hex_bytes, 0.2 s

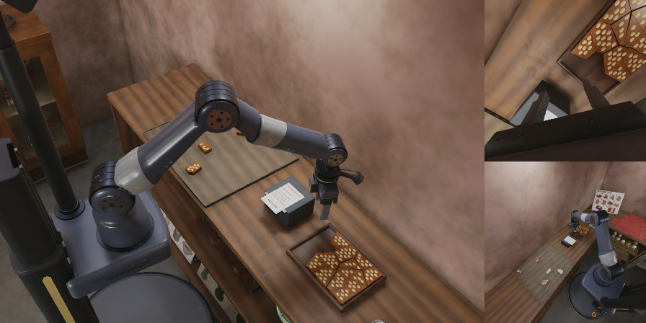R 232 1015 862, 0 100 -1, 7 -1 -100, 65. Base. Camera 1130, 0 69 72, 100 0 0

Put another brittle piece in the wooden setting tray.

6886787D27F58018B469D800800800
